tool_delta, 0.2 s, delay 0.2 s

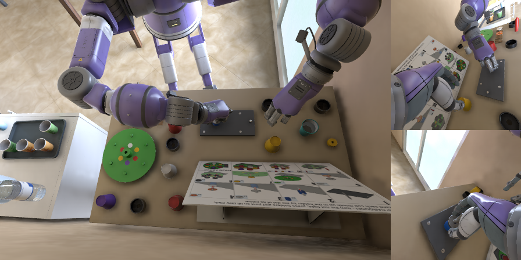R -15 673 307, 1 100 0, 89 -1 45, 31, tips 15 25 124, 24 72 125, 6 71 125, -10 43 56. L 164 558 263, 0 100 0, 74 0 67, 40, tips 15 -20 125, 24 -74 126, 6 -74 126, -10 -40 66. Camera 721, -12 92 37, 99 13 0

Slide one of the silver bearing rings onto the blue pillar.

R500500481501500500514t500492500i500507500m500507500r500499503 L500500500t500500500m500500500r500500499
